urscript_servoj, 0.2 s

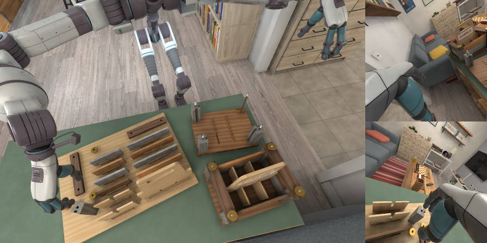R joints 140 64 -100 89 65 -73 60, 860 -509 936, -1 0 -100, 86 -51 -1, 54, tips 21 21 153, 33 95 154, 9 95 155. L joints 84 71 -13 110 71 -94 24, 679 498 1046, 0 1 -100, -100 -1 0, 119, tips 21 14 152, 30 -130 154, 6 -130 154. Torso joints 276. Camera 1088 -155 1523, -49 11 -86, 34 94 -7
servoj([2.4508, 1.1115, -1.7477, 1.5605, 1.1355, -1.2742, 1.0461]) # right
rq_move(140) # right
set_thumb([0.021, 0.021, 0.153]) # right
set_index([0.033, 0.095, 0.154]) # right
set_middle([0.009, 0.095, 0.155]) # right
servoj([1.4634, 1.2462, -0.2339, 1.9256, 1.2474, -1.6460, 0.4104]) # left
rq_move(0) # left
set_thumb([0.021, 0.014, 0.152]) # left
set_index([0.030, -0.130, 0.154]) # left
set_middle([0.006, -0.130, 0.154]) # left
set_torso([0.276])

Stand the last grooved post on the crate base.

servoj([2.4105, 1.0702, -1.7566, 1.4607, 1.1300, -1.2120, 1.0326]) # right
set_thumb([0.022, 0.021, 0.153]) # right
set_index([0.033, 0.094, 0.154]) # right
set_middle([0.009, 0.094, 0.154]) # right
servoj([1.4574, 1.2474, -0.2332, 1.9257, 1.2476, -1.6421, 0.4106]) # left
set_torso([0.277])
